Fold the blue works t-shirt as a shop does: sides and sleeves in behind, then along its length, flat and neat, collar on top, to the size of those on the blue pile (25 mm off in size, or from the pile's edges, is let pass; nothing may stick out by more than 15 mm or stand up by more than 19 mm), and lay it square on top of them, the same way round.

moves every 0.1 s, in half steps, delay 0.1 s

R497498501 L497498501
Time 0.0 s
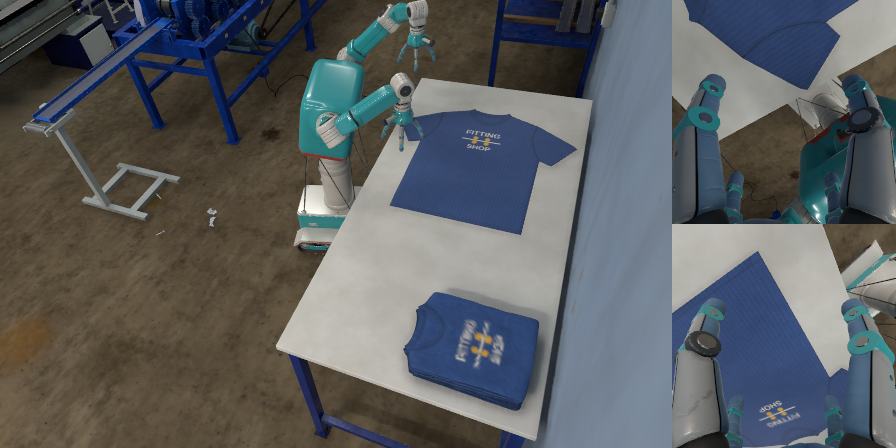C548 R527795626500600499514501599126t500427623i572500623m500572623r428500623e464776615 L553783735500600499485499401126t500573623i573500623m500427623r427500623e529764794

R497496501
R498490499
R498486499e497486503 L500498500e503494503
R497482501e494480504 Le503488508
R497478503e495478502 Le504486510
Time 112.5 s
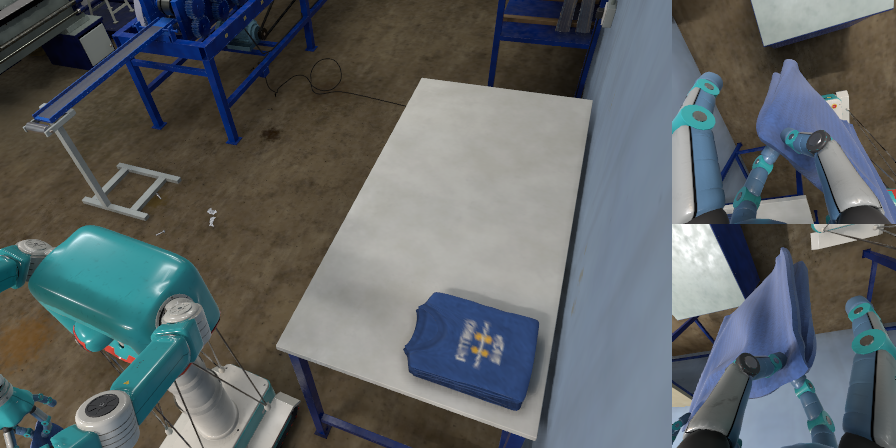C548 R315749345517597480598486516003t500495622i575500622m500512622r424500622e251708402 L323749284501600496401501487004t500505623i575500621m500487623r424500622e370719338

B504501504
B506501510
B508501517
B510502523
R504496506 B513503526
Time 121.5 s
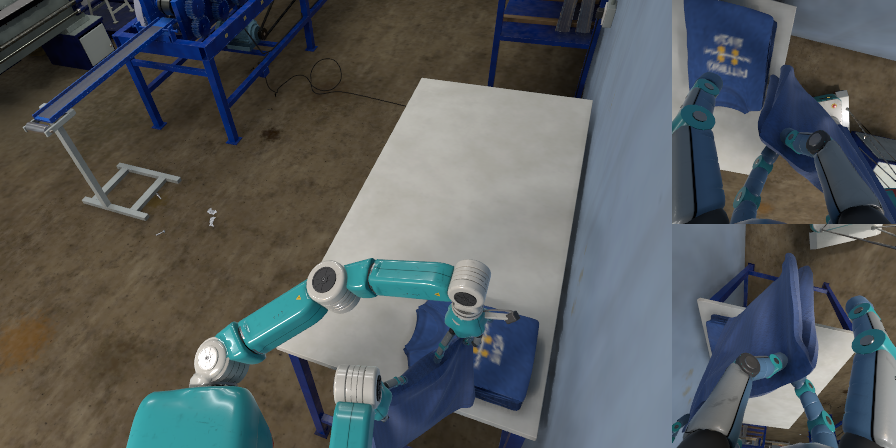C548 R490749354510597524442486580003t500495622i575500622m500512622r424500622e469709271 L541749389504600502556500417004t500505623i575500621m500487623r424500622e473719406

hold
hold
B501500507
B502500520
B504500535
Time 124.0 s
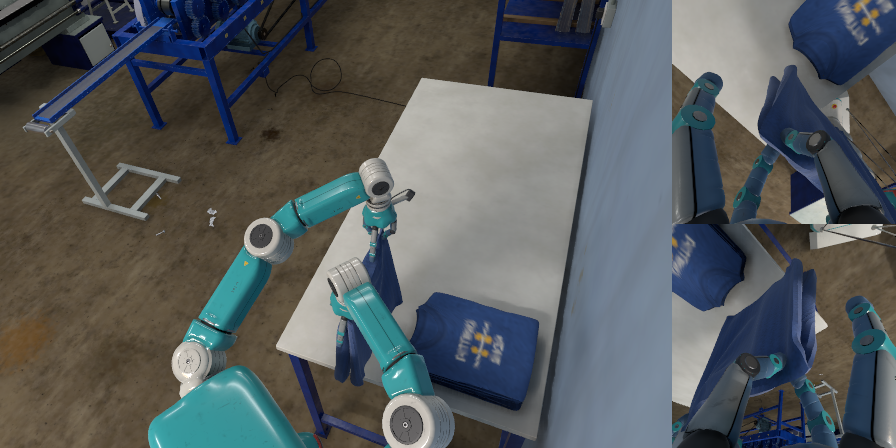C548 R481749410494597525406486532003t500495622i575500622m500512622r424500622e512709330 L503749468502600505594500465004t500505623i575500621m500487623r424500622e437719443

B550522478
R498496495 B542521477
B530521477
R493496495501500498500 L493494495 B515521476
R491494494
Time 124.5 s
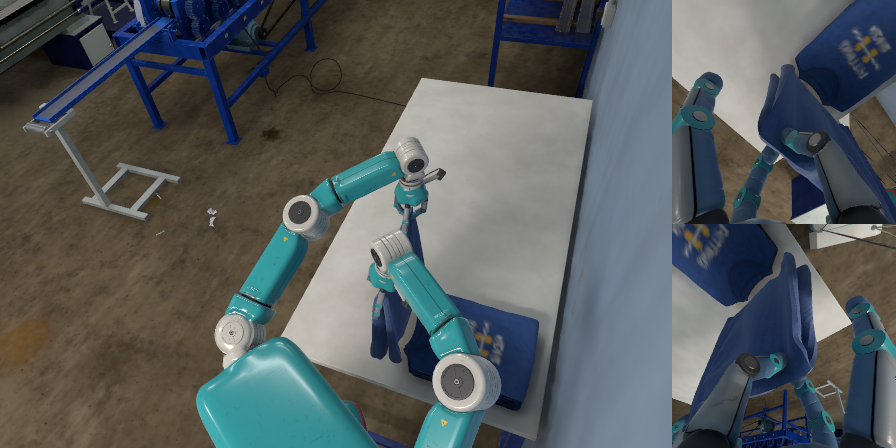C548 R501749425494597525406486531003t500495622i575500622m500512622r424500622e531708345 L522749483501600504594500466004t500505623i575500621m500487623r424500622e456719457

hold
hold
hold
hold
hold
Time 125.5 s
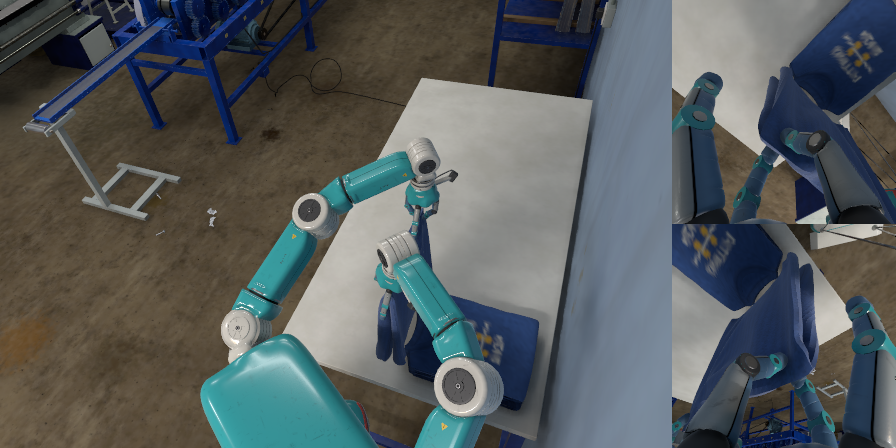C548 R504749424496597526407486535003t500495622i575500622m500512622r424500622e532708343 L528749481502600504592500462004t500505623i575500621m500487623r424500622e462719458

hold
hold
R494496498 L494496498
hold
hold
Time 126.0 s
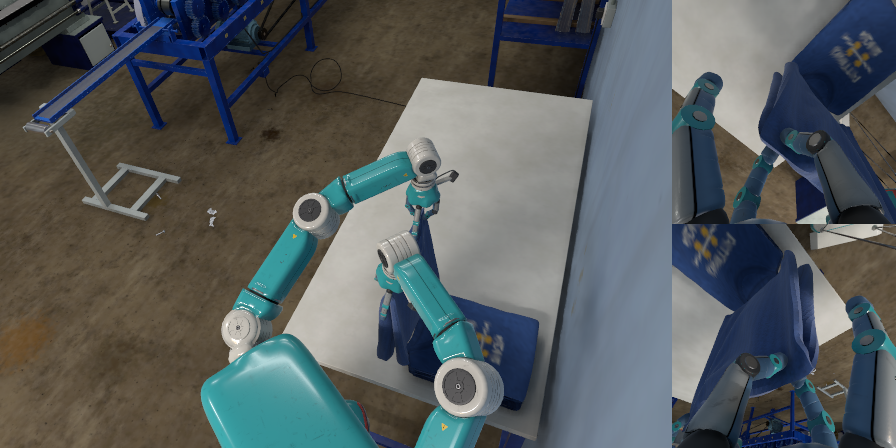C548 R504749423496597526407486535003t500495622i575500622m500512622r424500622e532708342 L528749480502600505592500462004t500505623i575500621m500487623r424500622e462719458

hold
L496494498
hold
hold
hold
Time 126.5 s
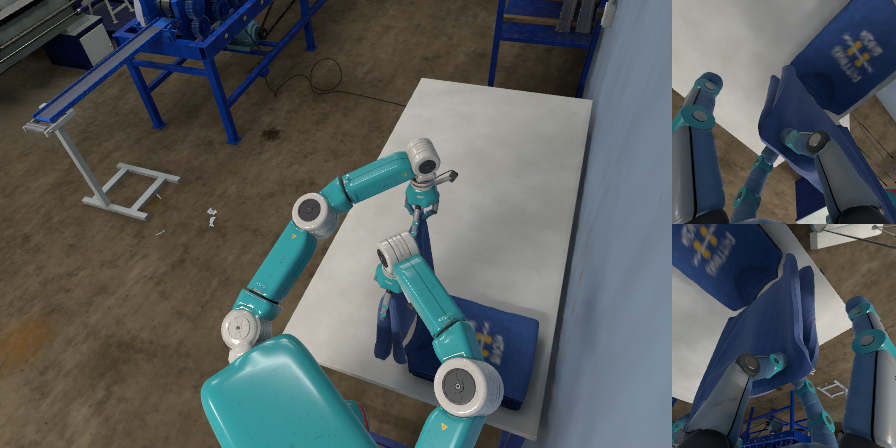C548 R504749424496597526407486535003t500495622i575500622m500512622r424500622e532708343 L528749481502600504592500462004t500505623i575500621m500487623r424500622e461719458

L499496497
R499496497 L502496496
hold
hold
hold
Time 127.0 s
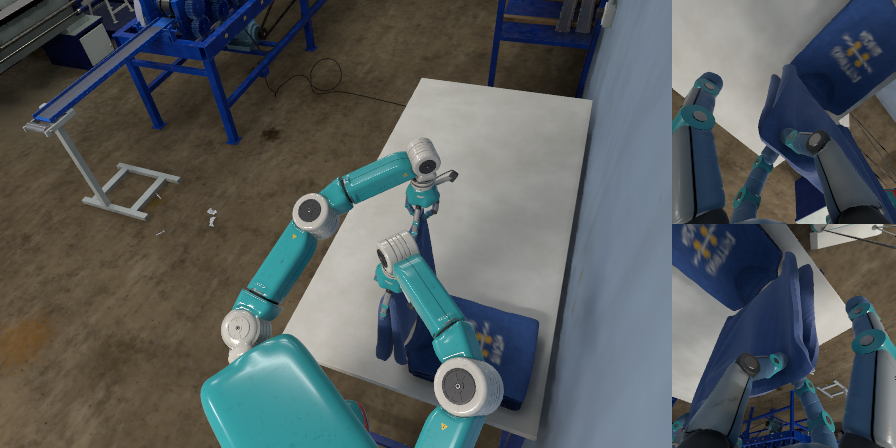C548 R504749424496597526407486535003t500495622i575500622m500512622r424500622e532708343 L528749481502600504592500462004t500505623i575500621m500487623r424500622e462719458

hold
hold
hold
hold
hold
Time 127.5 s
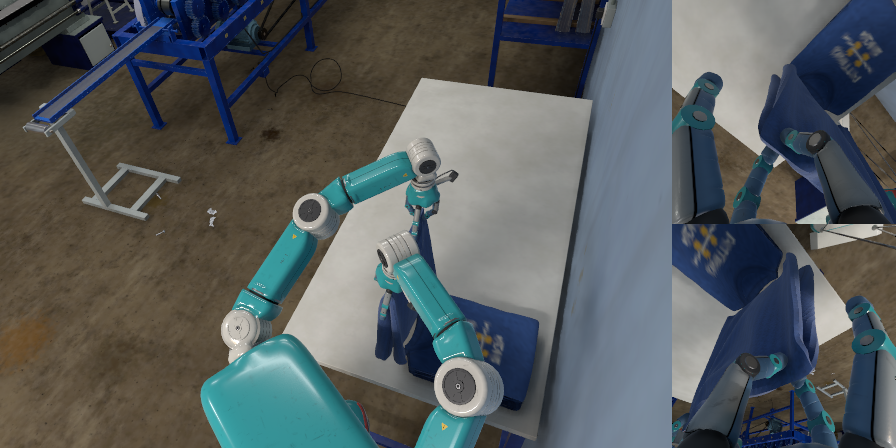C548 R504749424496597526407486535003t500495622i575500622m500512622r424500622e532708343 L528749481502600504592500462004t500505623i575500621m500487623r424500622e462719458

hold
hold
hold
hold
hold
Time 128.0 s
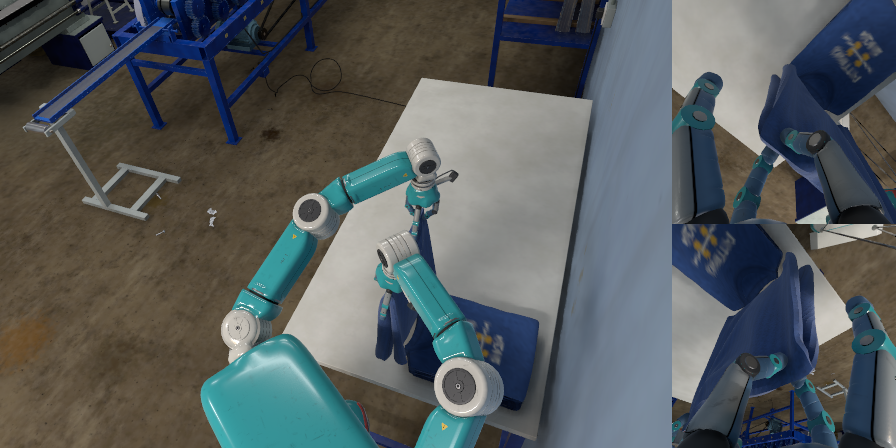C548 R504749424496597526407486535003t500495622i575500622m500512622r424500622e532708343 L528749481502600504592500462004t500505623i575500621m500487623r424500622e462719458

Re510516506
Re513526510
R498504499 L497502501
R497512503 L494510504
R493518506500500500500 L491518505
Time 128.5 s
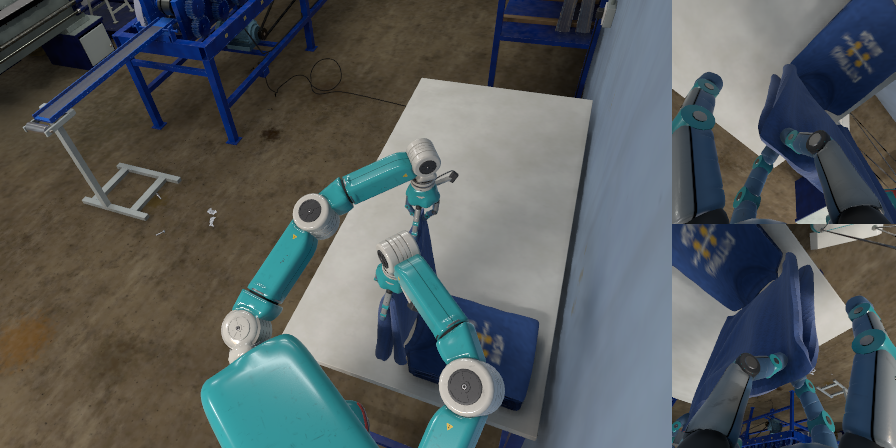C548 R504750424496597526407486535003t500495622i575500622m500512622r424500622e534712344 L528750481502600504592500462004t500505623i575500621m500487623r424500622e462720458

R491522505 L493522506
R493522506 L495522507
R495522507 L494520504
R493520506 L494520504
R491520505 L493520506
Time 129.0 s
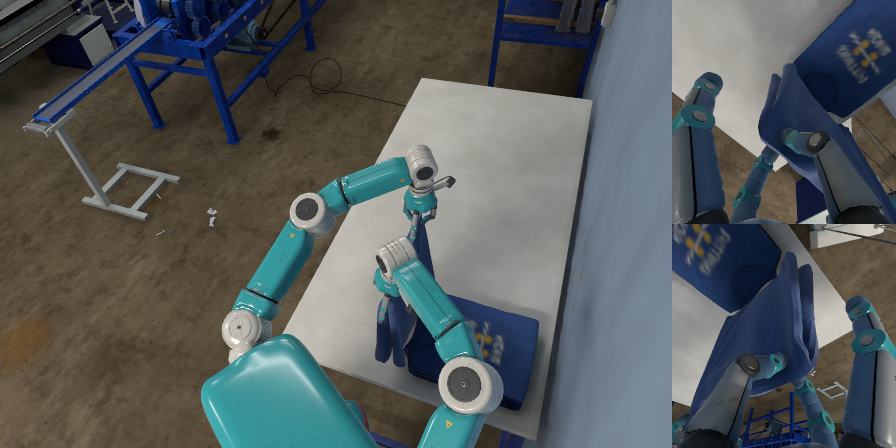C548 R503756426495597525407486535003t500495622i575500622m500512622r424500622e534715346 L527756483502600505592500462004t500505623i575500621m500487623r424500622e459722462

R493522506498500499500 L493520506
R495522507 L495520507500502500500
R493522506e504522510 L495522507
R494522504e506524511 L493522506
R499516502499500502500e507518505 L499516502
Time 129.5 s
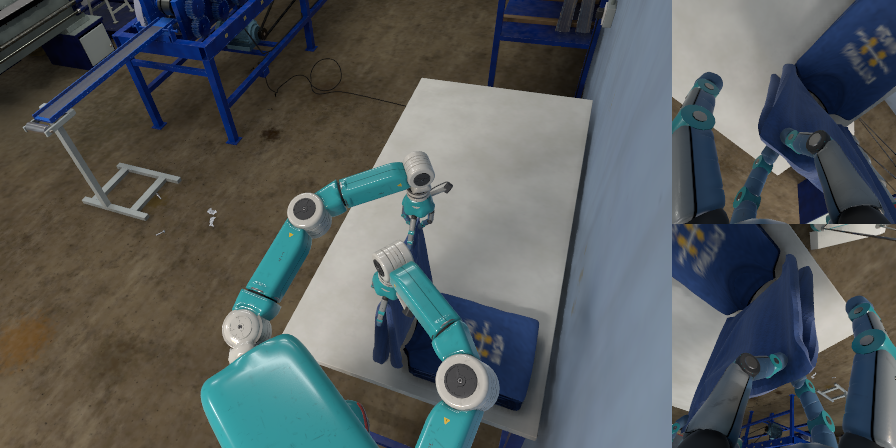C548 R502762428496597525407487536003t500495622i575500622m500512622r424500622e533719349 L526762485502600504592500461004t500505623i575500621m500487623r424500622e457725465

R508506497e510510497 L509506495501500498500
R514500493 L515500491500500496500
R515498489 L515498489
R517498490 L515498491
R516500492501500498500 L516498492499500497500
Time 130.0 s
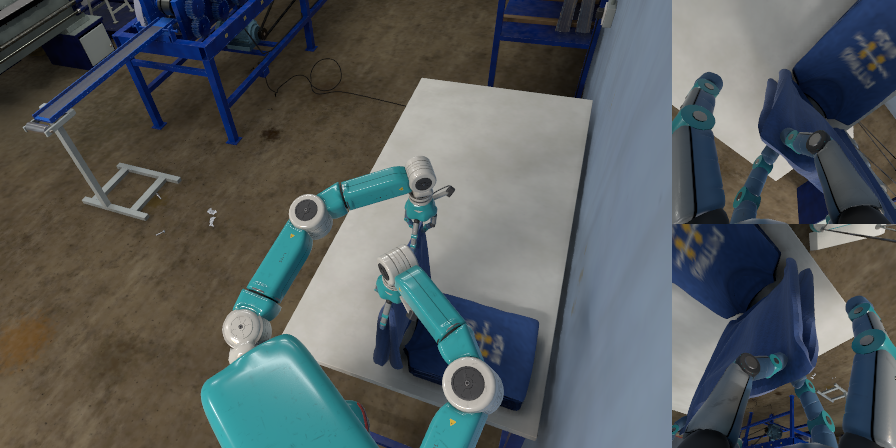C548 R504766427495597524408486536003t500495622i575500622m500512622r424500622e536721348 L528766484503600504592498461004t500505623i575500621m500487623r424500622e458727465

R516500492 L516498492
R515498491 L515498491500500496500
R515498491 L515498491
R515500491502500501500 L515498491
R517500490 L516498492501500498500
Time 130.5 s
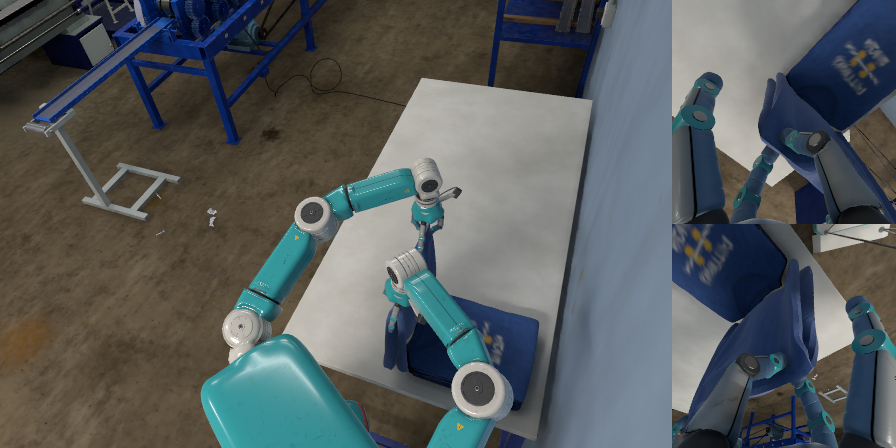C548 R509766425496597525408487536003t500495622i575500622m500512622r424500622e540721345 L533766482506600504592496461004t500505623i575500621m500487623r424500622e461728463

R517498490 L516498492
R515498491 L515498491499500497500
R515498491 L515498491500500496500
R516498492 L517500490500500496500
R516500492 L516500492
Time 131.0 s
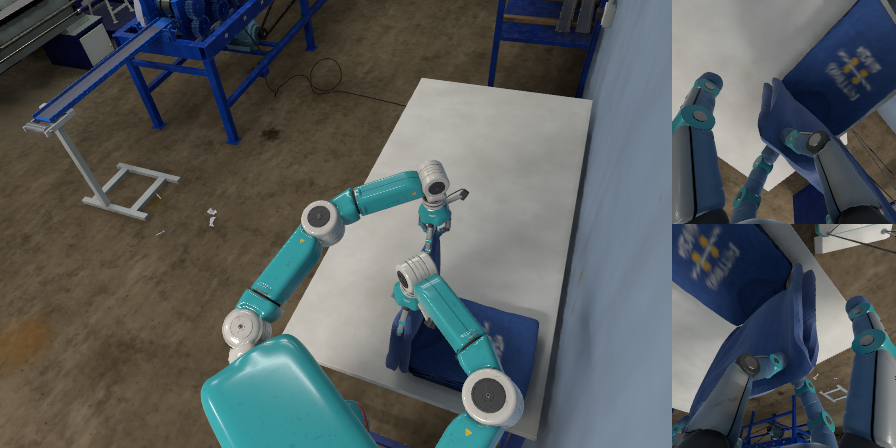C548 R514767423495597525408486536003t500495622i575500622m500512622r424500622e544722342 L538767480508600504592494461004t500505623i575500621m500487623r424500622e465728460

R515500491501500498500 L515498491499500497500
R515498491 L515498491499500497500
R515498491 L515498491499500497500
R516498492 L517498490499500497500
R516498492 L516498492
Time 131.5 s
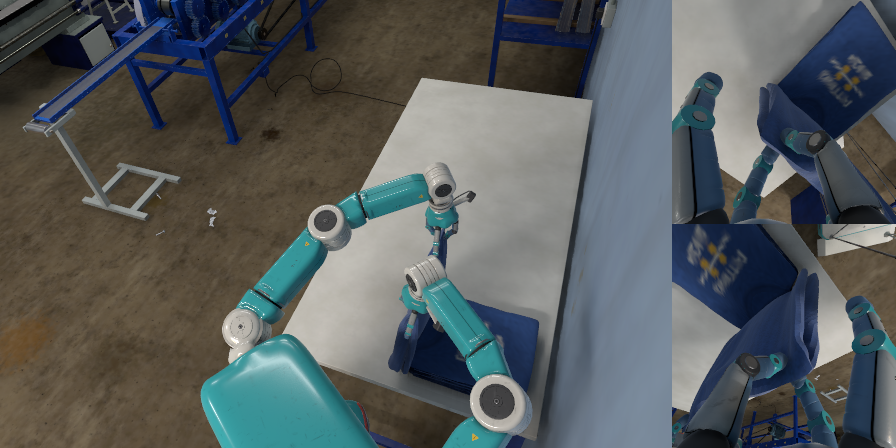C548 R519767421496597526408487536003t500495622i575500622m500512622r424500622e547722340 L543767478510599503592492461004t500505623i575500621m500487623r424500622e469729457

R517500490 L516498492502500496500
R515502491 L515500491500500496500
R514506493501500498500 L515506491498500495500
R514512493 L514512493498500495500
R513514490501500498500 L512512492500500496500
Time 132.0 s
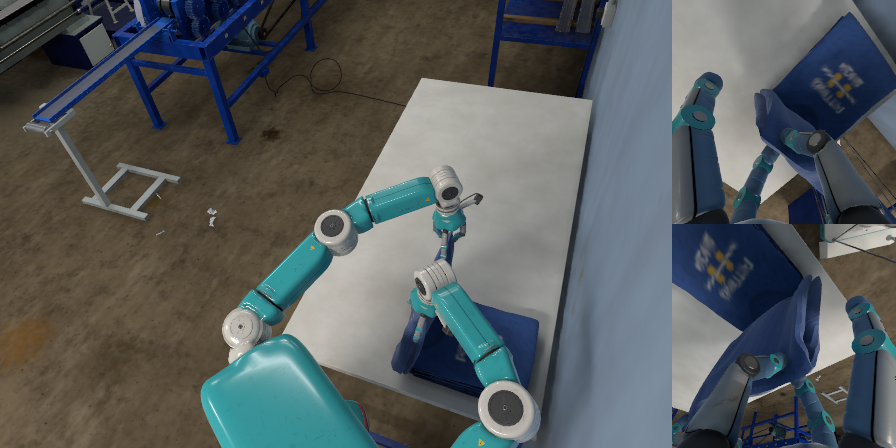C548 R524769419496597526408487536003t500495622i575500622m500512622r424500622e550723337 L548769476513599502591488461004t500505623i575500621m500487623r424500622e473731454

R513512490 L512512492500500494500
R515512491501500498500 L514512493499500493500
R514512493502500496500 L514512493498500495500
R512512492 L514512493498500495500
R513512490501500498500 L514512493499500493500
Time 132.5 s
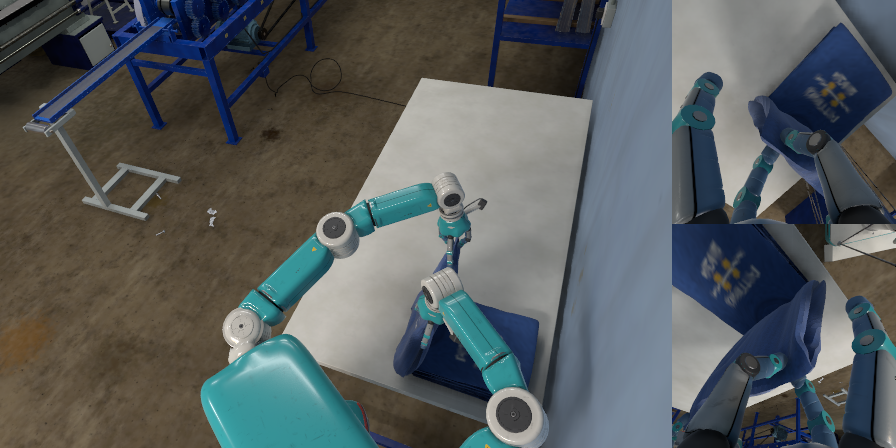C548 R528773417498596527407488536003t500495622i575500622m500512622r424500622e553725334 L552773474518598501590484460004t500505623i575500621m500488623r424500622e474733454

R515512491501500498500 L512512492
R514512493501500498500 L512510492498500495500
R514512493501500498500 L515512491498500495500m500526483
R512512492501500498500 L514512493499500493500
R512512492501500498500 L512512492500500494500
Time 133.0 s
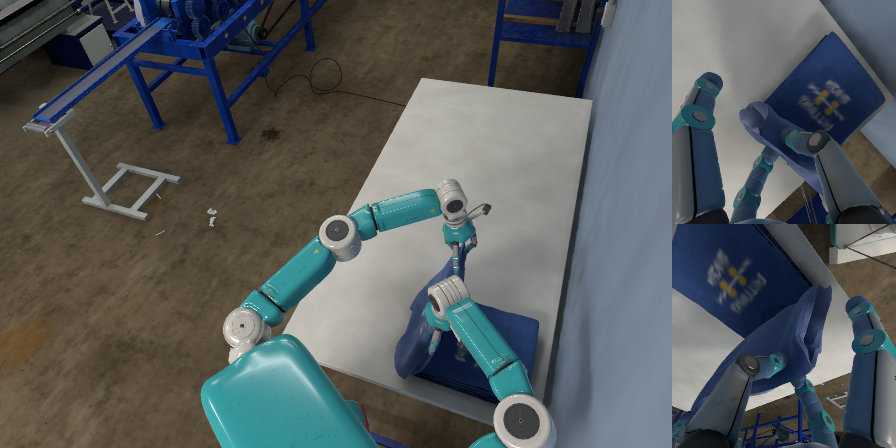C548 R533777415500596527407490536003t500495622i575500622m500512622r424500622e556727332 L556777472523597499589479461004t500505623i575500621m500488623r424500622e475736453

R512514492 L511512494500500494500
R512514492501500498500 L512514492499502493500
R512514492502500496500 L512514492499502493500
R512514492 L511514494500500494500
R514514493 L511512494500500494500
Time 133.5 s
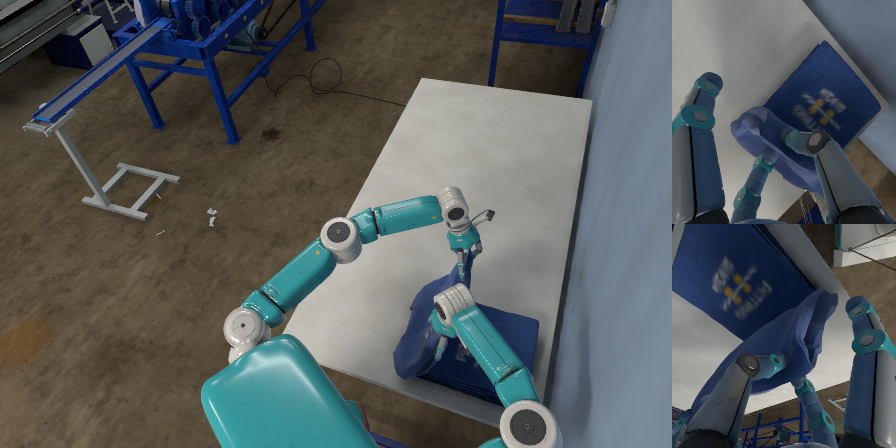C548 R536782414502596528407491536003t500495622i575500622m500512622r424500622e558729329 L560782470529596498587473460004t500505623i575500621m500488623r424500622e475739454

R514514493501502498500 L512512492499500493500
R512514492 L512514492499500493500
R509512493501500498500 L511514494500500494500
R512512492 L512514492500502494500
R514514493501500498500 L512514492499502493500
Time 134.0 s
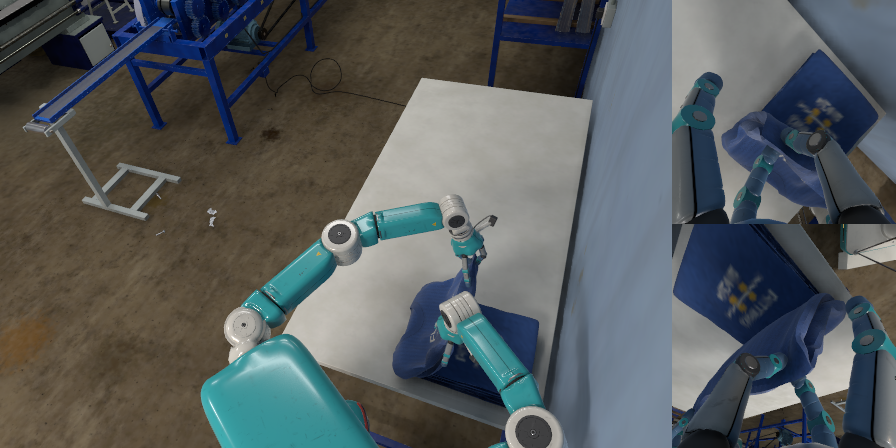C548 R540787412503596528407492537003t500495622i575500622m500512622r424500622e560731327 L564787469534594498586468460004t500505623i575500621m500488622r424500622e475742455

R514514493 L512514492499500493500
R512514492503500497500 L511512494500500494500
R507510494 L509508495500500496500
L504502495
R501498498
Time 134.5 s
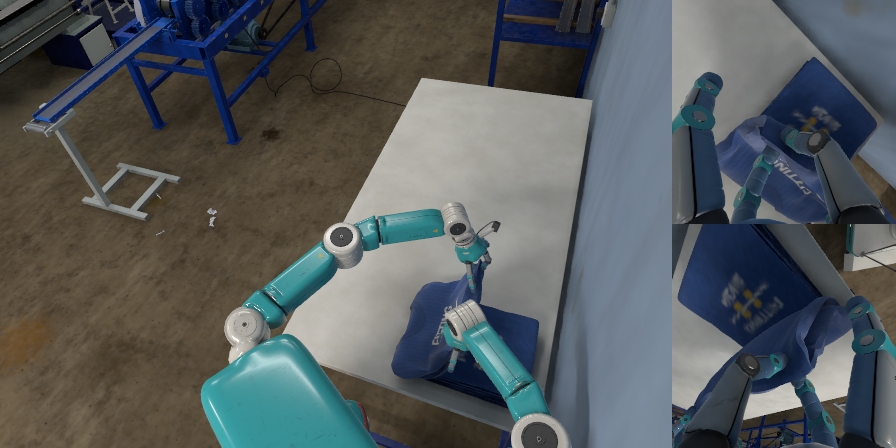C548 R544791410505595530407493537003t500495622i575500622m500512622r424500622e562733325 L568791467539592497584463459004t500505623i575500621m500488622r424500622e476745455

hold
hold
hold
hold
hold
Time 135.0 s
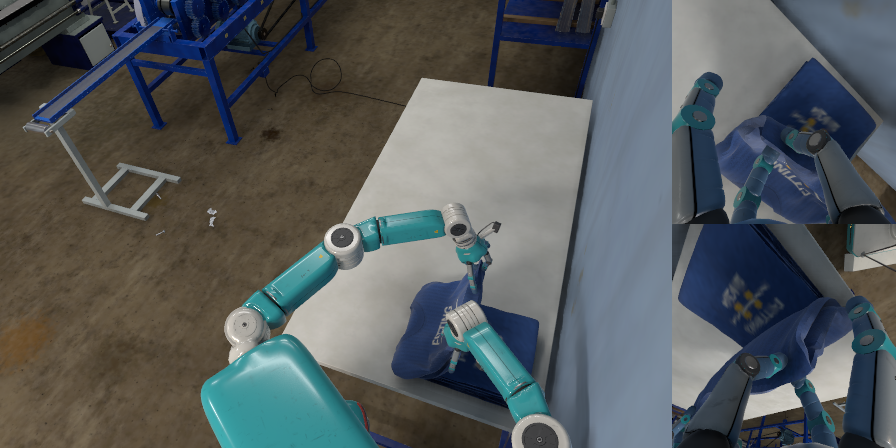C548 R544791410505595530407493537003t500495622i575500622m500512622r424500622e562734325 L568791467539592497584463459004t500505623i575500621m500488622r424500622e476745455

R496496500 L497496501
L495496502 B500500498
R496496500 L492496503 B501500495
R493496501500498500500 L490498503501498498500 B501500492
R493496501 L491498501 B501500490
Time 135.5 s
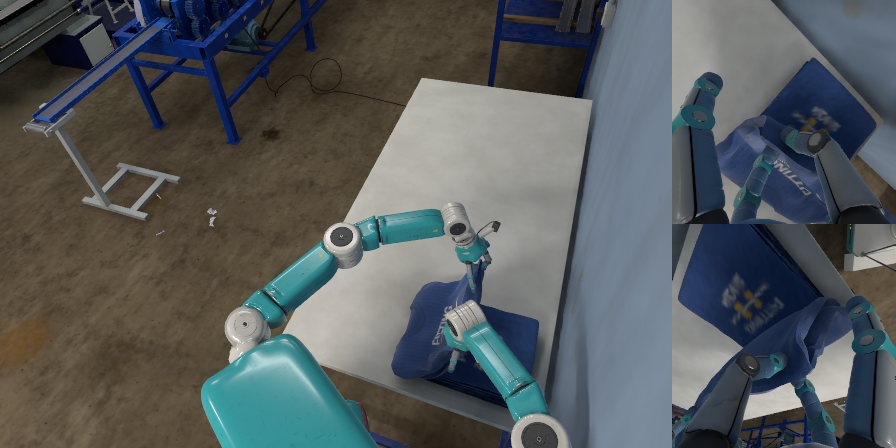C548 R544791410505595530408493537003t500495622i575500622m500512622r424500622e562734325 L568791467539592497583463459004t500505623i575500621m500488622r424500622e476745456

R490496503500498500500 L485496505500498500500 B502499488
R487496505500496500500 L481496510500496500500 B502499486
R485498509500496500500 L478498512500496500500 B502498484
R483496510500496500500 L472496515500494500500 B502498483
R479496513501494498500 L467496517500494500500 B503497482
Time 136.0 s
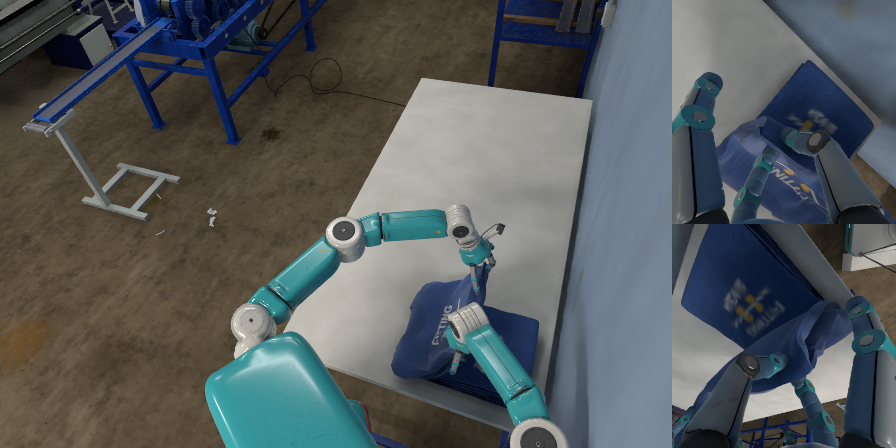C548 R546791409505595529408493539003t500495622i575500622m500512622r424500622e561734323 L571791465540592496582463457004t500505623i575500621m500488622r424500622e477744460

R478496517501492498500 L466498521500494500500 B503496481
R480498518500492500500 L464498524500492500500 B503495480
R475496518500492500500 L460496525500492500500 B503494479
R473496519500492500500 L457496526500492500500 B503493480
R474496522500492500500 L455496531500492500500 B504492480
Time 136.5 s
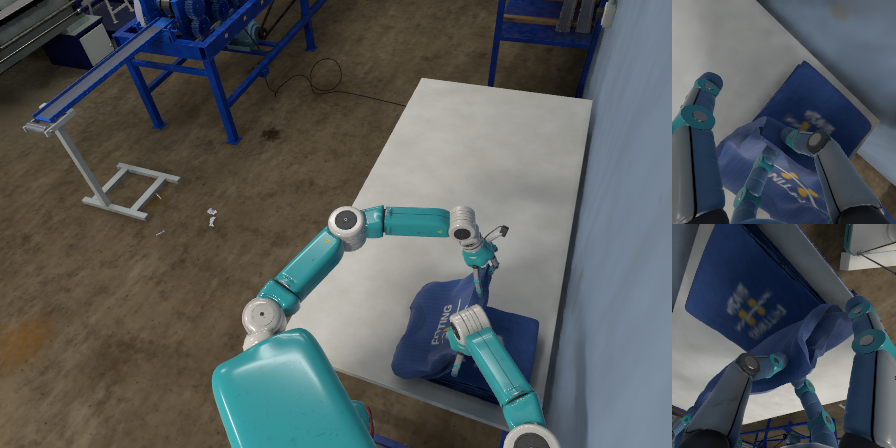C548 R546791408506595529409493540003t500495622i575500622m500512622r424500622e558734321 L572791463540592496582463456004t500505623i575500621m500488622r424500622e479742468

R474496522500490500500 L456496529498492499500 B504491478
R474498522500490500500 L458498528498490499500 B504490480
R472498521500490500500 L453496530500490500500 B504489478
R472496521501492498500 L454496529500492500500e460484525 B504488479
R474496522501492498500 L456498529499492502500e460486523 B504487480
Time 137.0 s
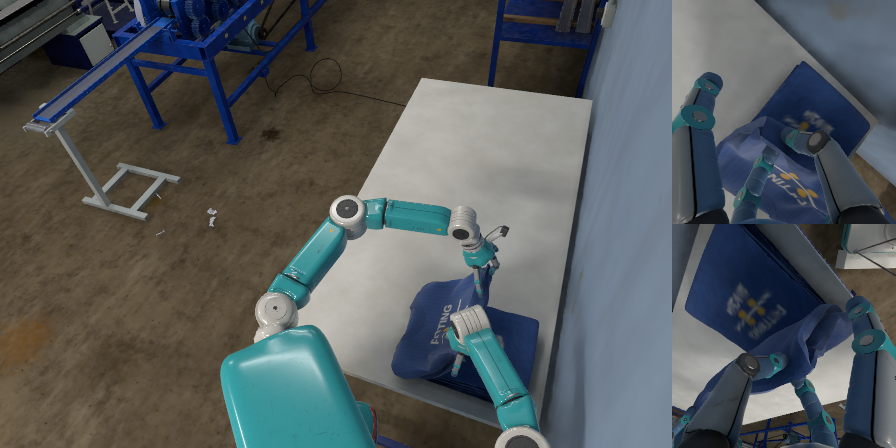C548 R546791407506596529409493540003t500495622i575500622m500512622r424500622e554735320 L573791463540592496582462456004t500505623i575500621m500488622r424500622e480741476

R474496522500490500500 L456496529500490500500e458490524 B503486481
R474496522502490501500 L456496529500490500500e458494524 B503485481
R473496519502492501500 L457494526500492500500e464496520 B503484479
R478496517500492500500 L466496521500494500500 B503483483
R480498518500492500500 L464500524500492500500 B502482485
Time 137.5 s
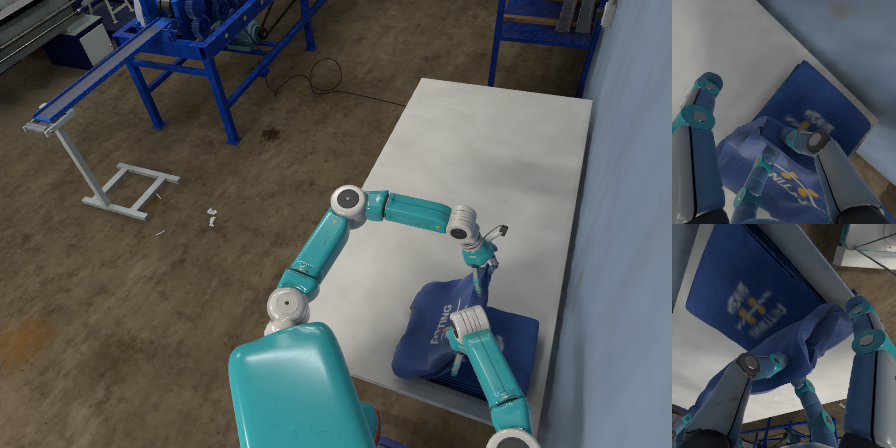C548 R546791408506595530409493540003t500495622i575500622m500512622r424500622e550736320 L572791464540592496582463456004t500505623i575500621m500488622r424500622e481738483

R477496519501494498500 L463498526500492500500 B502482486
R477496514501494498500 L465496522500494500500 B502481485
R485496511500494500500 L475496514500494500500 B501480489
R487498512500494500500 L477498514500494500500 B500480492
R485496509 L477496514500496500500 B500480491
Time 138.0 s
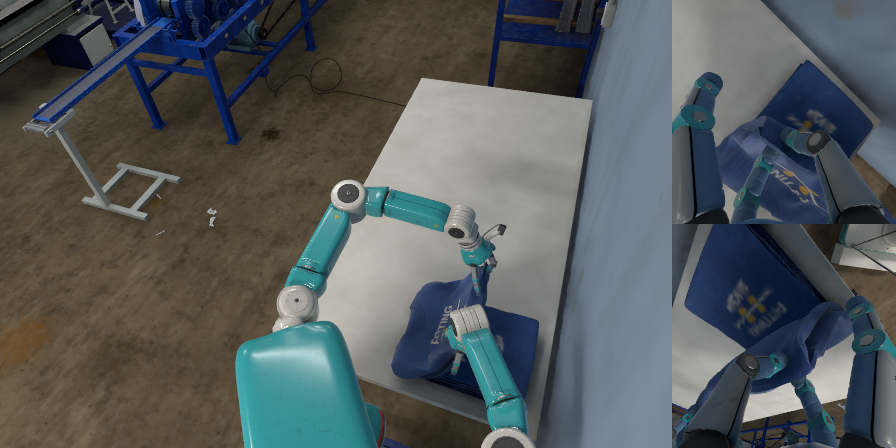C548 R546791409505595530408493539003t500495622i575500622m500512622r424500622e548736321 L571791465540592497583463458004t500505623i575500621m500488622r424500622e480737487

R490496504500498500500 L484494508 B500479492
R495498502500498500500 L492496503500498500500 B499479495
R494498504500498500500 L491498505
R493496506500498500500 L489496506500498500500
R497496503 L492496503
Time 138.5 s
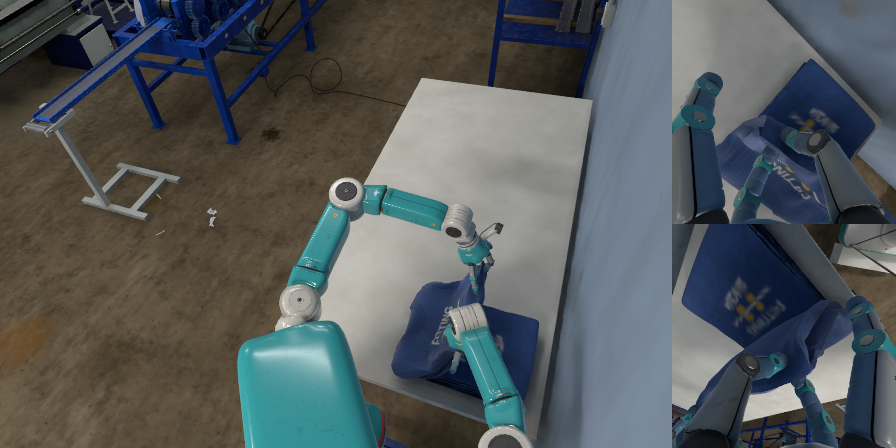C548 R545791410505595529408493538003t500495622i575500622m500512622r424500622e547736321 L569791466539592497583463458004t500505623i575500621m500488622r424500622e479737488

hold
L497496501
R496496500
L495496502
R497498501500498500500
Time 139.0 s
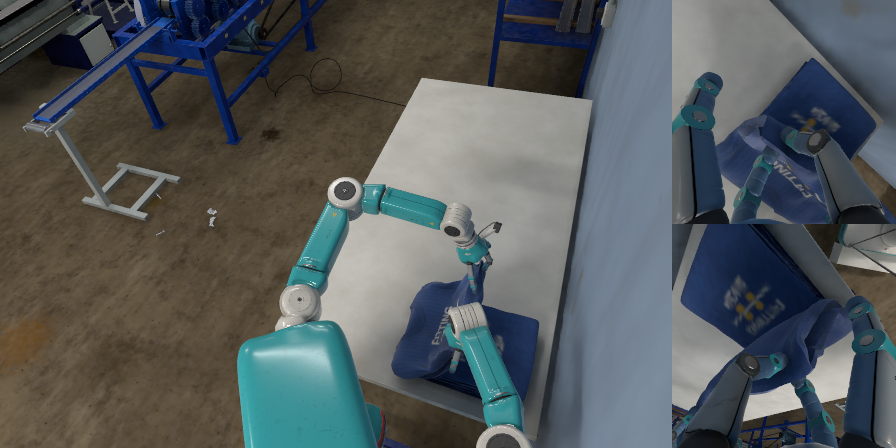C548 R545791410505595529408493538003t500495622i575500622m500512622r424500622e547736322 L569791467539592497583463459004t500505623i575500621m500488622r424500622e479736488

hold
B500500500
hold
hold
hold
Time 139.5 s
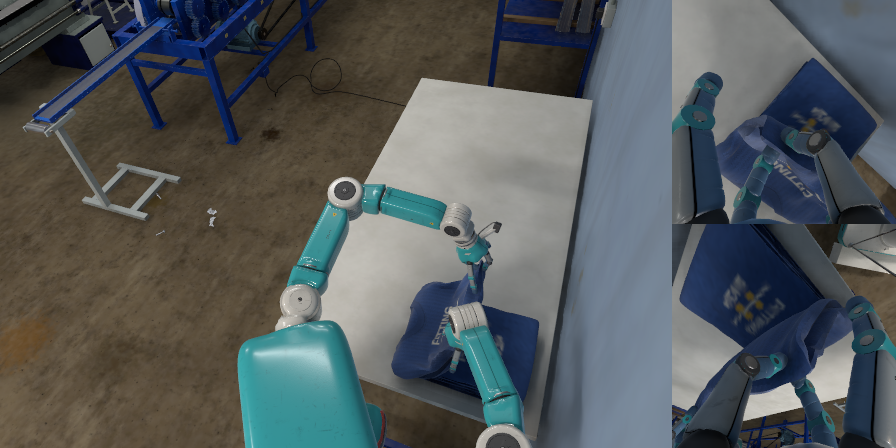C548 R545791410505595529407493537003t500495622i575500622m500512622r424500622e547737322 L569791467539592497583463458004t500505623i575500621m500488622r424500622e479737489

hold
hold
hold
R499498497 L498498499
R506504496499500497500 L505502498
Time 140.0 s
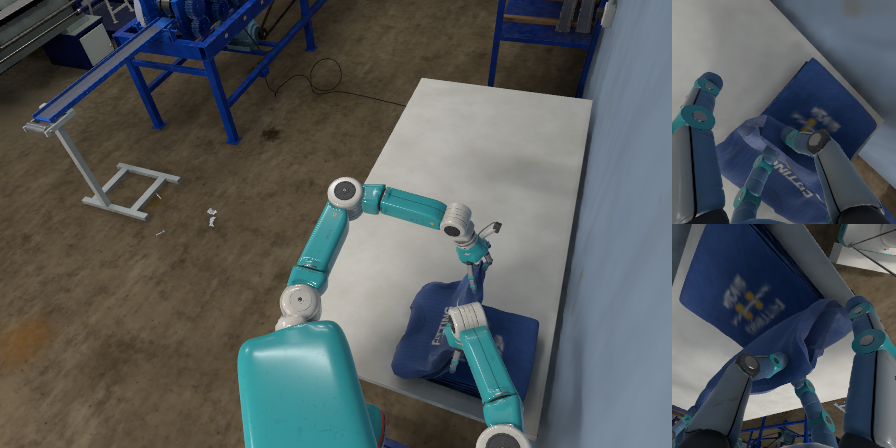C548 R545791410505595529407493537003t500495622i575500622m500512622r424500622e547737322 L569791467539592497583463458004t500505623i575500621m500488622r424500622e479737489

R513508495 L511510494
R516512493499502497500 L514512493
R514512493497502497500 L516512493
R514512493 L516512493498500499500
R514512493497500497500 L514512493
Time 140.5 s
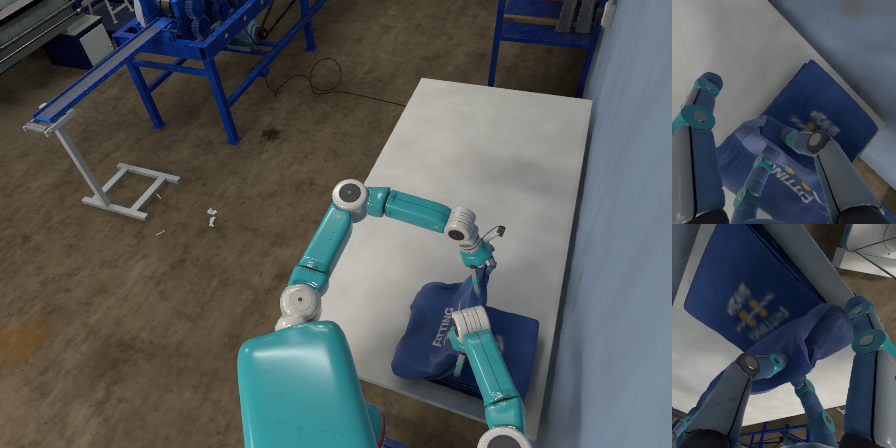C548 R548794409507596528408496538003t500495622i575500622m500512622r424500622e547738321 L572794466539592497583463458004t500505623i575500621m500488622r424500622e482738487

R516512493 L514510493
R514512493497500497500 L514512493500498500500
R514512493 L516512493
R514512493499502497500 L514512493
R516512493497502497500 L514512493498500499500
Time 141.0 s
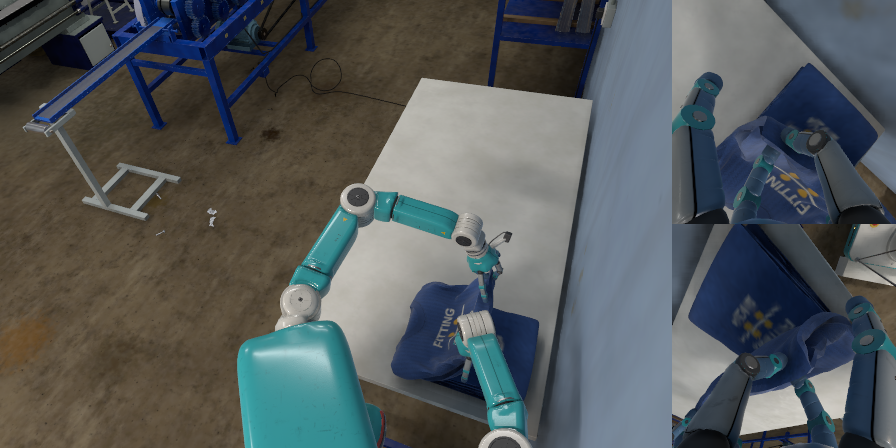C548 R553799407509596526408499538003t500495622i575500622m500512622r424500622e548740321 L577799464539592497584463459004t500505623i575500621m500488622r424500622e487741485

R514512493497500497500 L514512493
R514512493497500497500 L513512495
R514514493 L516512493500500500500
R513514495499500497500 L516512493
R514514493497500497500 L514512493
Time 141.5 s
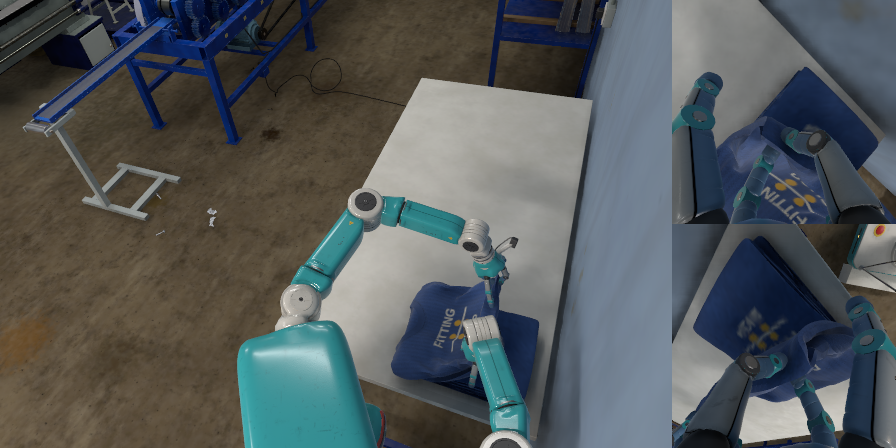C548 R557803405512597523408502539003t500495622i575500622m500512622r424500622e549742321 L581803462539592496584463459004t500505623i575500621m500488622r424500622e491744483

R514512493497502497500 L514512493
R514512493 L514514493498498499500
R514514493499500497500 L514514493
R516514493498500495500 L516512493
R515512495 L516512493500500500500
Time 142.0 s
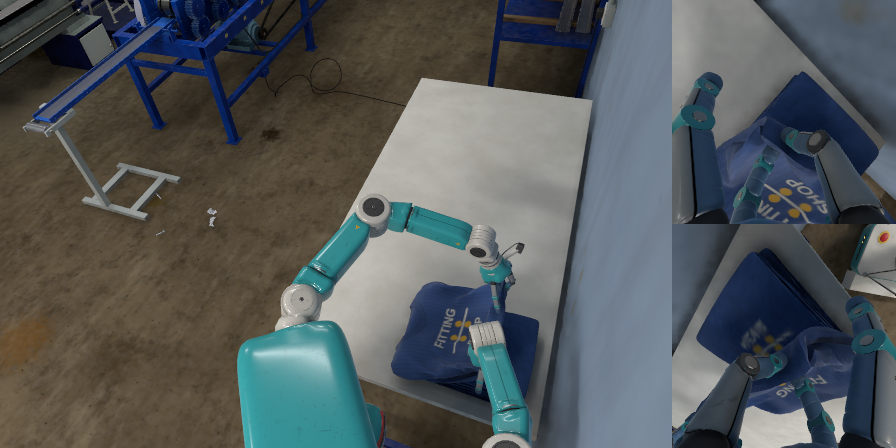C548 R562808403514597521408504540003t500495622i575500622m500512622r424500622e549744320 L586808460539592495584463460004t500505623i575500621m500488622r424500622e496747481

R514512493497500497500 L514512493
R514514493497500497500 L514512493498500499500
R514514493497502497500 L514512493
R511512494 L513512495
R509510495499500497500 L510510496500500500500
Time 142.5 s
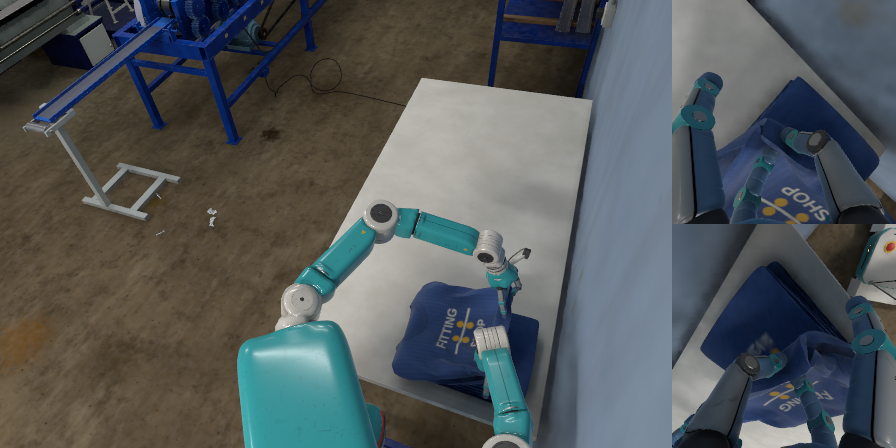C548 R566812402517597519409508541003t500495622i575500622m500512622r424500622e549747321 L590812458539592494584462461004t500505623i575500621m500488622r424500622e500750477

R509510495497500497500 L509510495
R509510495 L509510495
R509510495499500497500 L509510495
R510510496497500497500 L510510496
R509510495497502497500 L509510495
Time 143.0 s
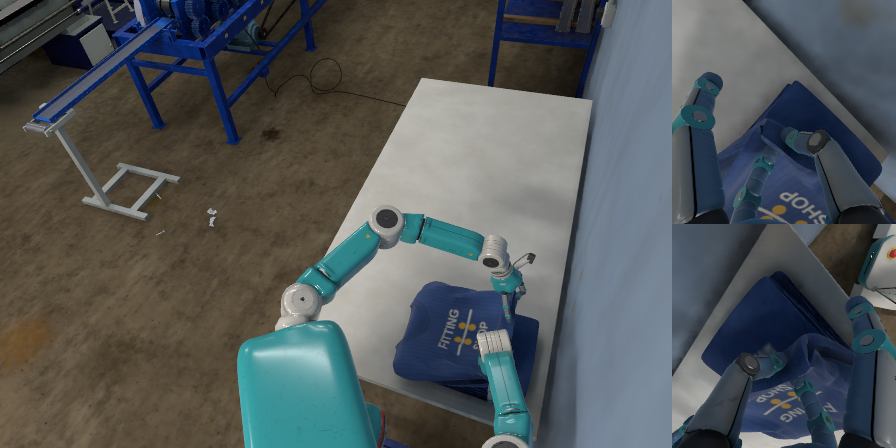C548 R569816400519597517409511541003t500495622i575500622m500512622r424500622e549749321 L593816457538592494584463460004t500505623i575500621m500488622r424500622e503752475

R509512495 L509510493
R509512495499500497500 L509510495
R509510495497500497500 L509510493
R509510495 L510510496
R509510495499500497500 L510510496
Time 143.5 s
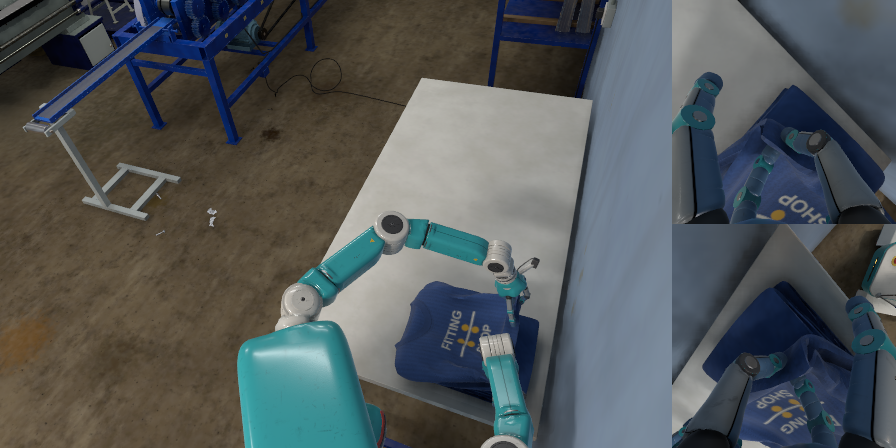C548 R572820399522596515410514541003t500495622i575500622m500512622r424500622e549751322 L596820456538592494584463460004t500505623i575500621m500488622r424500622e506755472

R509510495497500497500 L509510493
R509510495497502497500 L509510495
R509512495 L509510495
R511512494499500497500 L510510496
R511510494497500497500 L511510494
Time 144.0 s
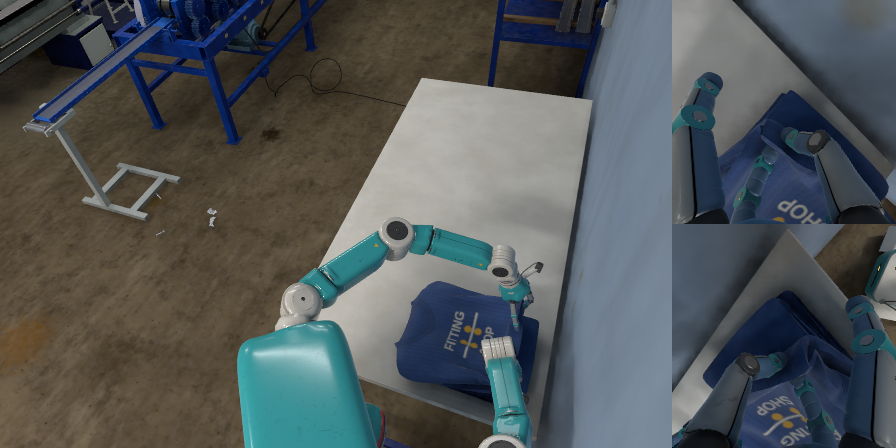C548 R575824398524596513411516542003t500495622i575500622m500512622r424500622e549753322 L599824455538592494584463461004t500505623i575500621m500488622r424500622e509758469

R509510495 L509510495
R506510496499500497500 L508510497
R506508496 L507510494
R506508496499500497500 L506510496
R506510496 L508508497
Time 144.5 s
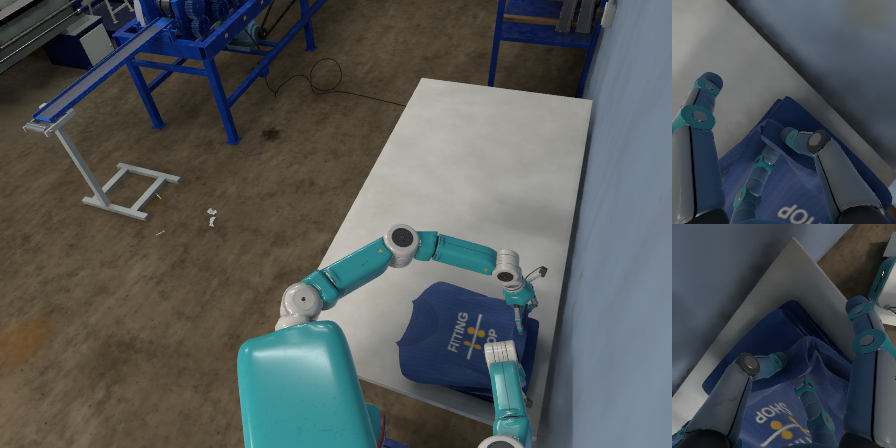C548 R578827397526596511411519542003t500495622i575500622m500512622r424500622e548755323 L602827454538592494584463460004t500505623i575500621m500488622r424500622e512761465

R506510496499500497500 L508508497
R508508497 L506508496
R508508497499502497500 L507508494
R506510496 L508508497
R507510494499500497500 L509510495
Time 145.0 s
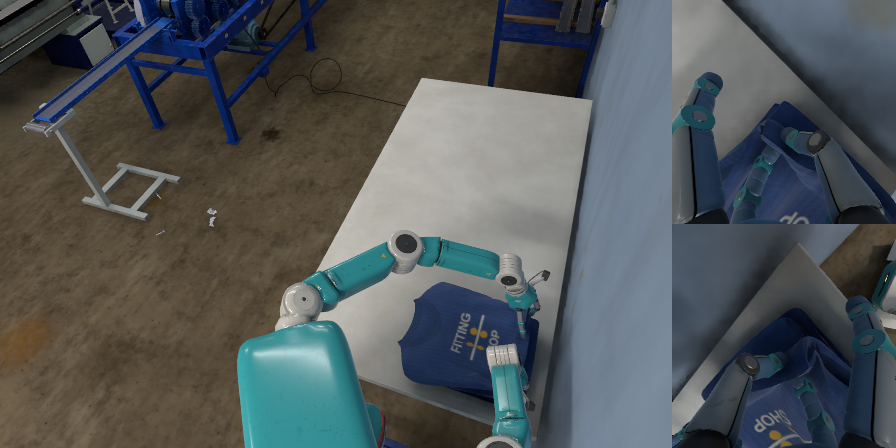C548 R580831396527596510412521542003t500495622i575500622m500511622r424500622e548758323 L604831453538592494584463460004t500505623i575500621m500488622r424500622e514764462

R507508494 L507508494
R503504497 L503504497
hold
hold
hold
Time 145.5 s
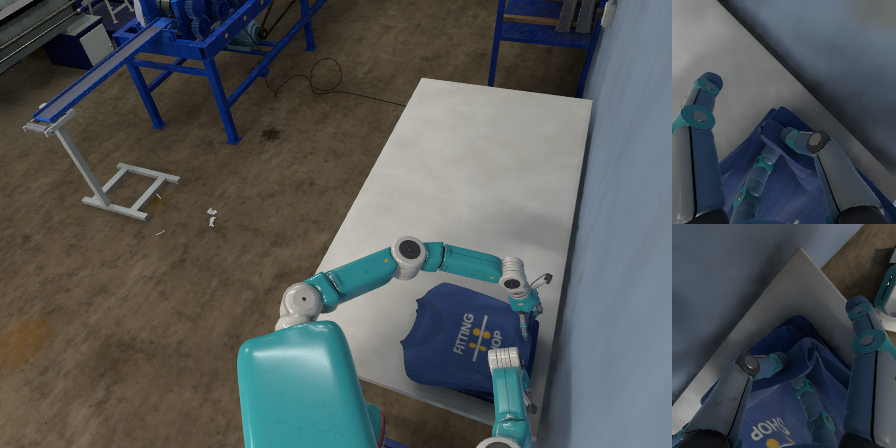C548 R582833395528595510412522542003t500495622i575500622m500511622r424500622e548759323 L606833452538592494584463460004t500505623i575500621m500488622r424500622e515766459

R501498498499500497500 L501498498
R503502497498500495500 L503500497498500499500
R505502498498502495500 L506502496497500501500
R505502498497502497500 L505502498
R506502496497500497500 L504502495
